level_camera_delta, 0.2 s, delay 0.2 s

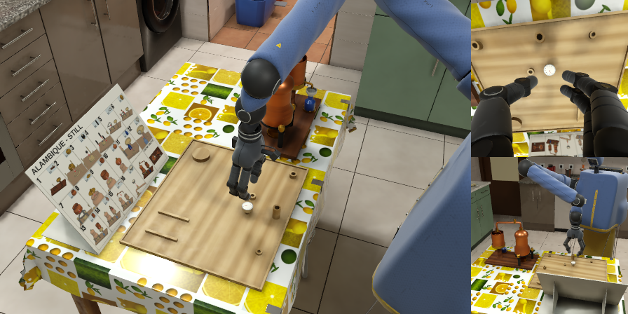R 39 923 900, 0 100 0, -51 0 -86, 44, tips 0 -34 177, 15 33 178, -15 32 178. Base. Camera 1046, 0 67 74, 100 0 0

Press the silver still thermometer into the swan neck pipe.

R500547501500500500501t500500501i500500500m500500500 B500500500
